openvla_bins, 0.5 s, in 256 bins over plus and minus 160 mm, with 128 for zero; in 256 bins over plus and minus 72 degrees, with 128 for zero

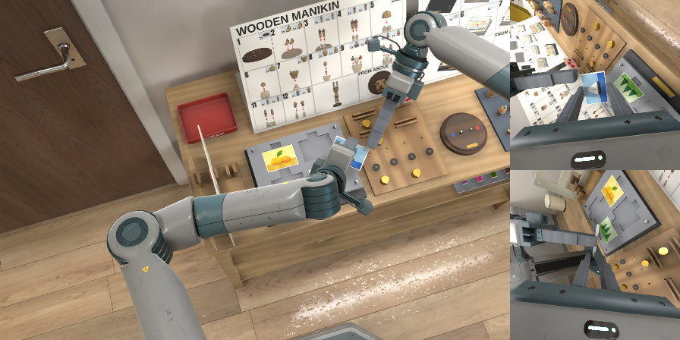R 265 -66 1155, -30 83 47, 37 -35 86, 22. L 210 -35 1174, 36 -33 88, -28 86 43, 55. Base. Camera 1233, -5 -35 -94

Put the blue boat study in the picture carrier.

182 71 168 163 118 92 44 76 149 140 90 113 99 94 128 128 128
